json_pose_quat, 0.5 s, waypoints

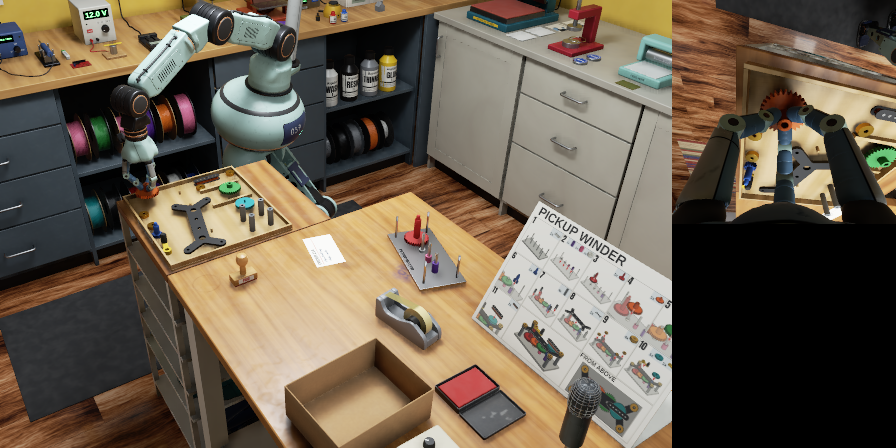R -40 -669 862, 0 1 -100, 73 69 1, 10, tips 0 -12 146, 11 6 146, -12 8 146. Base. Camera 1178 -1840 1824, -39 73 -56, 88 47 1
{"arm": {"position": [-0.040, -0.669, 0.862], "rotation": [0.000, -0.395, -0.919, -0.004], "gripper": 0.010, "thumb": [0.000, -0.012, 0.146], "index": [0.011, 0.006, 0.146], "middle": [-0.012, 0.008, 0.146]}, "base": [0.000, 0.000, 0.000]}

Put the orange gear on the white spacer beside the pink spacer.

{"arm": {"position": [-0.035, -0.659, 0.926], "rotation": [0.001, -0.399, -0.917, -0.003], "gripper": 0.000, "thumb": [0.000, 0.003, 0.138], "index": [-0.010, -0.003, 0.133], "middle": [0.006, -0.005, 0.134]}}
